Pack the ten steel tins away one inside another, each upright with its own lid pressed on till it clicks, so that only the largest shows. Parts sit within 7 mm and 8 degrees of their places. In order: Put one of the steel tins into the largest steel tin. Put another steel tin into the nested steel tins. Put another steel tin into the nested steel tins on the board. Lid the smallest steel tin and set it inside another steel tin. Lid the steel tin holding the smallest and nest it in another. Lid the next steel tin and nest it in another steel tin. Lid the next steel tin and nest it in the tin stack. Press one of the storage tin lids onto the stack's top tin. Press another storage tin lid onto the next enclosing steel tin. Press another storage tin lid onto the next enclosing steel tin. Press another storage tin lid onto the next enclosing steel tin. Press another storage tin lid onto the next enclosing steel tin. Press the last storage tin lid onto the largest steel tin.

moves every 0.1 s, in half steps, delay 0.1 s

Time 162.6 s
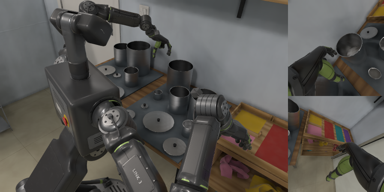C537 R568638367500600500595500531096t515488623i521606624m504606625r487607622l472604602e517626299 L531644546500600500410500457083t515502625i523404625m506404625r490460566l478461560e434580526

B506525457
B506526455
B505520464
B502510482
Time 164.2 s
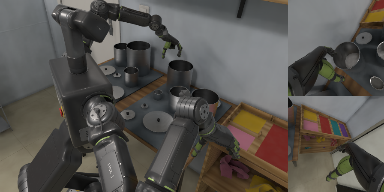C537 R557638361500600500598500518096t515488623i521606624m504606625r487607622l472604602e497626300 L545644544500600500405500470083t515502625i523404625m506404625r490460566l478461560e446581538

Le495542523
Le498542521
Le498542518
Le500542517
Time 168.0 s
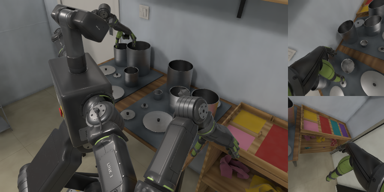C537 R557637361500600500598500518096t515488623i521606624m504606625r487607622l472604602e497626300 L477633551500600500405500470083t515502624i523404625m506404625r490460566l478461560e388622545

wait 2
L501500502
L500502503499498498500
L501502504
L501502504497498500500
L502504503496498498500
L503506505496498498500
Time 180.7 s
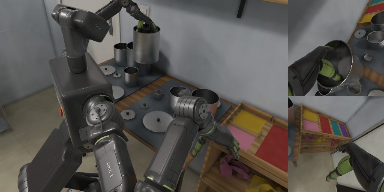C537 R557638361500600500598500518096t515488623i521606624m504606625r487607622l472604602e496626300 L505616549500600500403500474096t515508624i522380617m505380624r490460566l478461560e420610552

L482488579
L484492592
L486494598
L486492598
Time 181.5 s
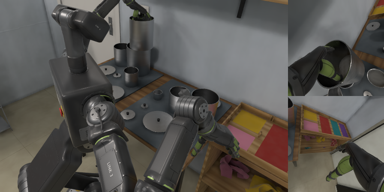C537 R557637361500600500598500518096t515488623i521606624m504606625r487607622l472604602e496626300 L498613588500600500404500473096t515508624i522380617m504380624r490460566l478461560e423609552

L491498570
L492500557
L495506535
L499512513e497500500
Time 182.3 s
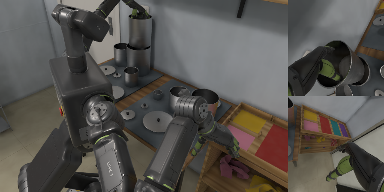C537 R557637361500600500598500518096t515488623i521606624m504606625r487607622l472604602e496626300 L496616604500600500404500473096t515508624i522380617m504380624r490460566l478461560e431604551

hold
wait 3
L501494494
hold
hold
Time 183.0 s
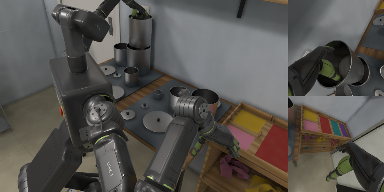C537 R557637361500600500598500518096t515488623i521606624m504606625r487607622l472604602e496626300 L496616603500600500404500473096t515508624i522380617m504380624r490460566l478461560e430605551

hold
L491496484502500499500
L486498473503500498500
L485502476
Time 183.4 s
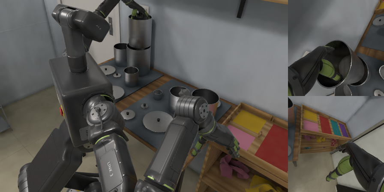C537 R557638361500600500598500518096t515488623i521606624m504606625r487607622l472604602e496626300 L495616602500600501404500473096t515508624i522380617m504380624r490460566l478461560e429606551

L492508486502500499500
L498512494
L500512497
L502506499
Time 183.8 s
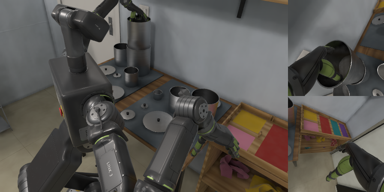C537 R557637361500600500598500518096t515488623i521606624m504606625r487607622l472604602e496626300 L494619599501600502404501473096t515508624i522380617m504380624r490460566l478461560e422610552

L499498498
hold
hold
hold
L498512501
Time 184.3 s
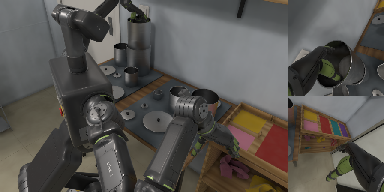C537 R557637361500600500598500518096t515488623i521606624m504606625r487607622l472604602e496626300 L494620599501600502404501473096t515508624i522380617m504380624r490460566l478461560e422610552

L498532501501500502500
L500552500
L502562499500500500500
L499574498
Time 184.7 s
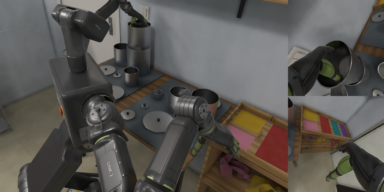C537 R557637361500600500598500518096t515488623i521606624m504606625r487607622l472604602e496626300 L494628600500600503404500473096t515508624i522380617m504380624r490460566l478461560e420613552

L497580495
L495580496
L499578498
L500576500
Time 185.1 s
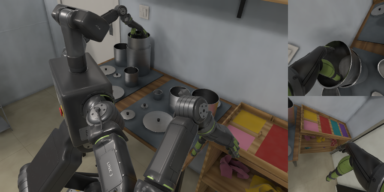C537 R557637361500600500598500518096t515488623i521606624m504606625r487607622l472604602e496626300 L494646600500600502404501473096t515508624i522380617m504380624r490460566l478461560e413619552

L499572498e483510500
L497562500
L499550498
L499538496
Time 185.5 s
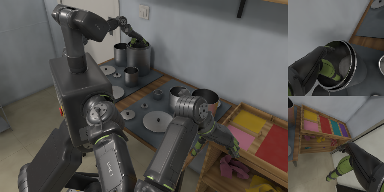C537 R557637361500600500598500518096t515488623i521606624m504606625r487607622l472604602e496626300 L494662600500600502404501473096t515508624i522380617m504380624r490460566l478461560e410622552

L498524497
L499508498
L499498498
hold
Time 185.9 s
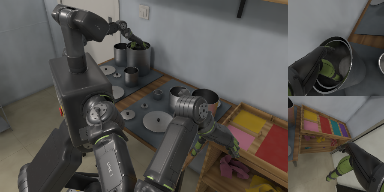C537 R557637361500600500598500518096t515488623i521606624m504606625r487607622l472604602e496626300 L494667600500600502404501473096t515508624i522380617m504380624r490460566l478461560e409624551

hold
L502494499t500499500i501512506m502513501
Lt500489500i501526508m502525501
L502494499
L502500499i500518502
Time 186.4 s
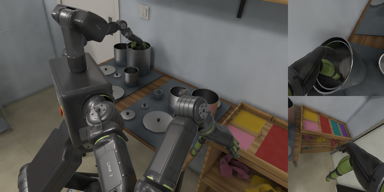C537 R557637361500600500598500518096t515488623i521606624m504606625r487607622l472604602e496626300 L494666600500600502404501473091t515505624i523399625m506398625r490460566l478461560e409624551

L503498500i500505500m500505500
L500492500t500498500i501500500m500501500
L500478500t500492499i500510500m500513500
L499468498t500502498i500502500m500503500
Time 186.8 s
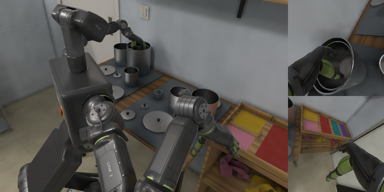C537 R557637361500600500598500518096t515488623i521606624m504606625r487607622l472604602e496626300 L494664600500600502404501473070t515494625i524410626m506409625r490460566l478461560e410624551

L498454497
L498442497
L500434497
L503434498
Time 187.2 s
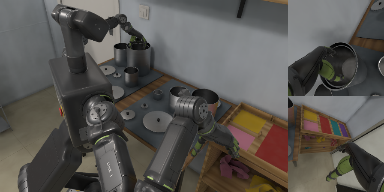C537 R557637361500600500598500518096t515488623i521606624m504606625r487607622l472604602e496626300 L494655600500600503404501473072t515497624i524410625m506409625r490460566l478461560e410622552

L504440495
L506448488
L514452471498500501500
L522456455
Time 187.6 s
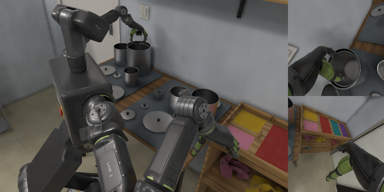C537 R557637361500600500598500518096t515488623i521606624m504606625r487607622l472604602e496626300 L495643598500600502404501473072t515497624i524410625m506409625r490460566l478461560e413620552

L526466450e507486500
L529476450
L532482445
L539486433497500500500
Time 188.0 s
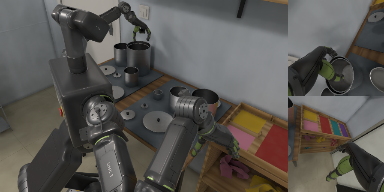C537 R557638361500600500598500518096t515488623i521606624m504606625r487607622l472604602e496626300 L501637587500600502404500473072t515497624i524410625m506409625r490460566l478461560e415617552

L545490419
L552492407
L557494403
L560494406e546488499
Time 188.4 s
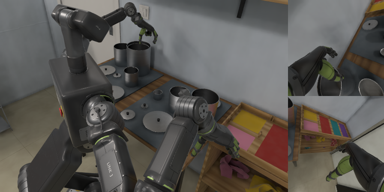C537 R557637361500600500598500518096t515488623i521606624m504606625r487607622l472604602e496626300 L511635570500600501404500473072t515497624i524410625m506409625r490460566l478461560e419617553

L562496407497500500500
L560494408
L557492408
L556490409
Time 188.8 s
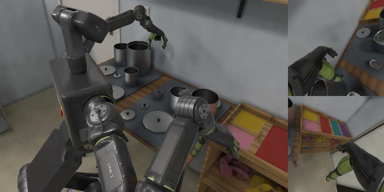C537 R557638361500600500598500518096t515488623i521606624m504606625r487607622l472604602e497626300 L525634550500600500404500473072t515497624i524410625m506409625r490460566l478461560e430615552

L554494407
L554498407e566484483
L554500407
L556496409
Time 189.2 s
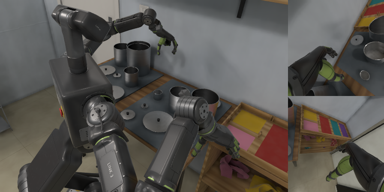C537 R557637361500600500598500518096t515488623i521606624m504606625r487607622l472604602e496625300 L539633527500600500404500473072t515497624i524410625m506409625r490460566l478461560e449611548

L554498407
L557496403
L557498403e580484450
L556502406e577484446
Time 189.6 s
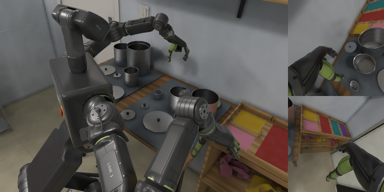C537 R557638361500600500598500518096t515488623i521606624m504606625r487607622l472604602e496626300 L550633509500600500404500473072t515497624i524410625m506409625r490460566l478461560e462610542

L555508412e570488443
L554518417e566496441
L555524419e564504438
L555530419e561508434
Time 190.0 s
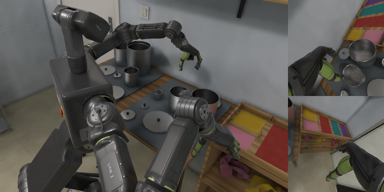C537 R557638361500600500598500518096t515488623i521606624m504606625r487607622l472604602e496626300 L563636491499600500404499473072t515497624i524410625m506409625r490460566l478461560e477607530

Re503504500 L556532423e558508429
L555528429
L546526438
L533528450
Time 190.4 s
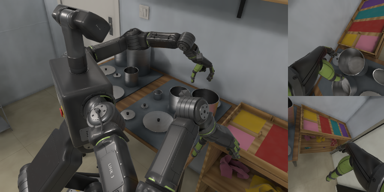C537 R558638361500600500598500518096t515488623i521606624m504606625r487607622l472604602e497626300 L576643474499600500404499473072t515497624i524410625m506409625r490460566l478461560e490609515

L518540473
L506546491
L500544500
L498536501
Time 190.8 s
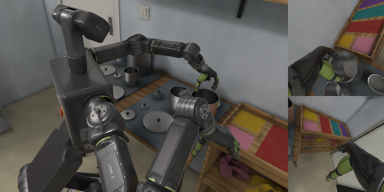C537 R557638361500600500598500518096t515488623i521606624m504606625r487607622l472604602e497626300 L580652469500600500404500473072t515497624i524410625m506409625r490460566l478461560e494613508

L497520500
L496506501
hold
hold
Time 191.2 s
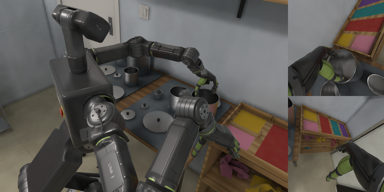C537 R557638361500600500598500518096t515488623i521606624m504606625r487607622l472604602e497626300 L580656469500600500404500473072t515497624i524410625m506409625r490460566l478461560e494616509

hold
hold
hold
L496498505
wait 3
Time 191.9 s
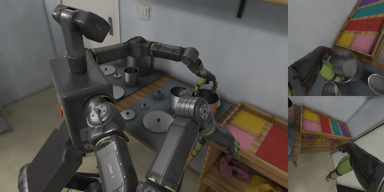C537 R557638361500600500598500518096t515488623i521606624m504606625r487607622l472604602e497626300 L579656469500600500404500473072t515497624i524410625m506409625r490460566l478461560e494616509

L497510500
L496524498
L496534498e500512500
L496536501
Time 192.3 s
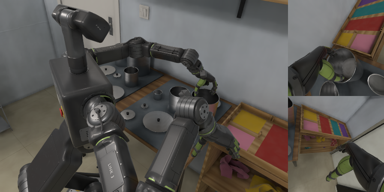C537 R557638361500600500598500518096t515488623i521606624m504606625r487607622l472604602e497626300 L579660469500600500404500473072t515497624i524410625m506409625r490460566l478461560e494618509

L496530501
L496522501
L497512500
hold
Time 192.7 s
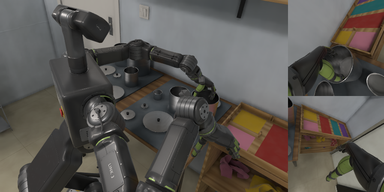C537 R557638361500600500598500518096t515488623i521606624m504606625r487607622l472604602e497626300 L579666469500600500404500473072t515497624i524410625m506409625r490460566l478461560e494621510

hold
hold
hold
Lt498509500i497501501m498486499
Lt497513499i498486497
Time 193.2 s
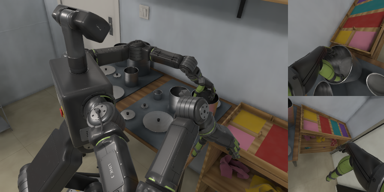C537 R557638361500600500598500518096t515488623i521606624m504606625r487607622l472604602e497626300 L579666469500600500404500473073t515497624i523410625m506409625r490460566l478461560e494621509

Lt497513498i499486497m498486498
Lt497516495i500486497m499487497
Lt497520493i501491498m499486497
Lt497522492i500493498
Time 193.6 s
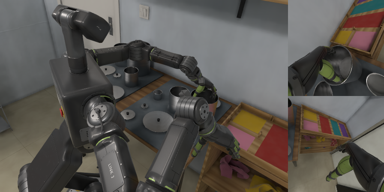C537 R558638361500600500598500518096t515488623i521606624m504606625r487607622l472604602e497626300 L579666469500600500404500473093t511504624i522394623m505398625r490460566l478461560e494621509

Lt499524491i500493498m498486497
Lt501525490
Lt503526489i501493497
Lt505527488i502488494m498486496
L497496502
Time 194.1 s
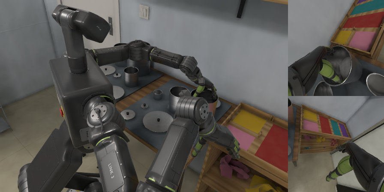C537 R558638361500600500598500518096t515488623i521606624m504606625r487607622l472604602e497626300 L579666469500600500404500473096t509505624i522390622m504398626r490460566l478461560e494621510

Lt505520493i501492497m500486497
Lt505522492i502490495
Lt505524491i502487494m500486497
Lt504524490i503488493m499486496
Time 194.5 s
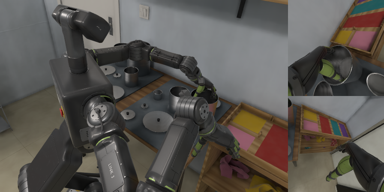C537 R557638361500600500598500518096t515488623i521606624m504606625r487607622l472604602e497626300 L579667469500600500404500473096t514503625i522388622m505395626r490460566l478461560e494621510

L497494500t504525490i502492496m498486496
Lt503526490i502494497m497486496
L497494500
hold
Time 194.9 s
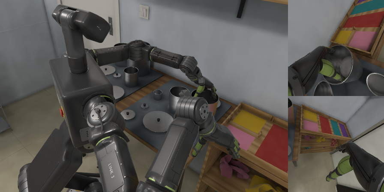C537 R558638361500600500598500518096t515488623i521606624m504606625r487607622l472604602e497626300 L579666469500600500404500473096t516503626i523388622m505395627r490460566l478461560e494621510

hold
L498492501
L498488501
L497482500
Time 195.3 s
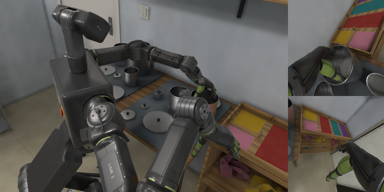C537 R558638361500600500598500518096t515488623i521606624m504606625r487607622l472604602e497626300 L579666469500600500404500473096t516504625i523389622m505396627r490460566l478461560e494621509

L497474500
L497462500
L499450498
L498438497
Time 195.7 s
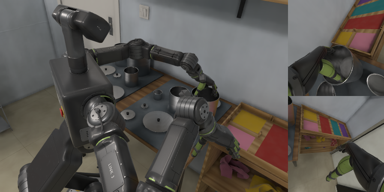C537 R558638361500600500598500518096t515488623i521606624m504606625r487607622l472604602e497626300 L579661469500600500404500473096t516504625i523389622m505396627r490460566l478461560e494619509

L496428498500498500500
L494416499500496500500e503448483
L494404502500494500500
L497398502502492499500
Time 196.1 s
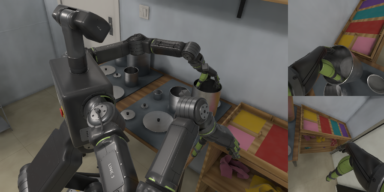C537 R558638361500600500598500518096t515488623i521606624m504606625r487607622l472604602e497626300 L579647468500600500404500472096t516504625i523389622m505396627r490460566l478461560e494611507

L498400504502492499500
L498410501500492500500e496438466
L496422501500492500500e490430468
L491432501499494498500e487440478
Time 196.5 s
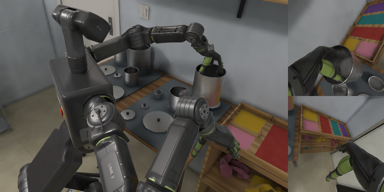C537 R558638361500600500598500518096t515488623i521606624m504606625r487607622l472604602e497626300 L579627468499600500406500466096t516504625i523389622m505396627r490460566l478461560e494599501

L483442507499494498500e487460489
L472454520500494500500e484474509
L460464531500494500500e479480529
L447474543502492499500e470484551
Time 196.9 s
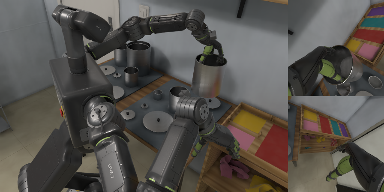C537 R557638361500600500598500518096t515488623i521606624m504606625r487607622l472604602e497626300 L576615470500600500408500462096t516504625i523389622m505396627r490460566l478461560e491589500

L435484554500490500500e462490564
L422490563500490500500e453496575
L414494569500488500500e443500579
L408500568500486500500e438502576
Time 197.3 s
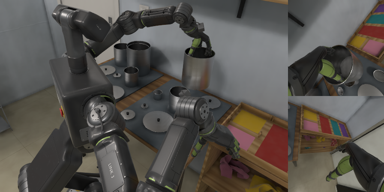C537 R558638361499600500598500518096t515488623i521606624m504606625r487607622l472604602e497626300 L564612480500600500410500456096t516504625i523389622m505396627r490460566l478461560e482587514

L407504566498486501500e433504572
L405502567500488503500e430506567
L404496573501486502500e426506562
L410492576500486500500e425510556
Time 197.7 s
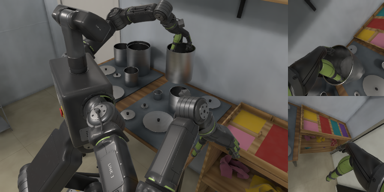C537 R557638361500600500598500518096t515488623i521606624m504606625r487607622l472604602e497626300 L544613495501600500415501447096t516504625i523389622m504396627r490460566l478461560e467588530

L416490579498486501500e424510549
L421490583500486503500e422512543
L423490584501486502500e422516538
L424492586500486500500e419522535
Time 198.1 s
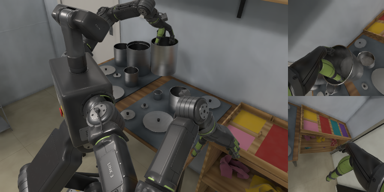C537 R557638361500600500598500518096t515488623i521606624m504606625r487607622l472604602e497626300 L526612511501600500421500438096t516504625i523389622m504396627r490460566l478461560e450590542

L425490588500486500500e418522529
L427492591500488500500e419524523
L428494593501488502500
L430492591501486502500
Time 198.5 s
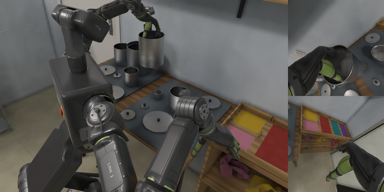C537 R557638361500600500598500518096t515488623i521606624m504606625r487607622l472604602e497626300 L510611530501600500428501431096t516504625i523389622m504396627r490460566l478461560e432596548

L430492591500486500500
L430492591500488500500
L430494594500490500500
L436494590500490500500
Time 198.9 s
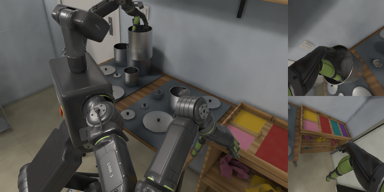C537 R557638361500600500598500518096t515488623i521606624m504606625r487607622l472604602e497626300 L493610552500600500435500424096t516504625i523389622m504396627r490460566l478461560e414604550

L445494581501490502500
L459494571501492502500
L474494563500494500500e480504497
L493496556502496499500
